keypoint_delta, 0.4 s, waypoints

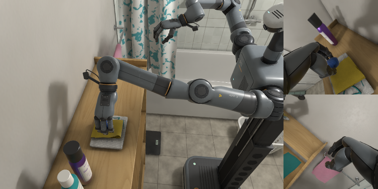R 99 588 990, -42 91 -4, -91 -42 -8, 25, tips 17 26 124, 25 67 124, 6 68 124, -14 68 121. L -141 635 467, 2 100 -1, 10 1 100, 32, tips 16 -23 123, 26 -71 124, 6 -72 124, -14 -65 121. Camera 724, 0 71 70, 100 0 0

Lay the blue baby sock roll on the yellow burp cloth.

R500501501500500501500500501t500499500i500500500m500500500r500500500 L495510522496499486499499515t501493499i500504499m500503499r500499500
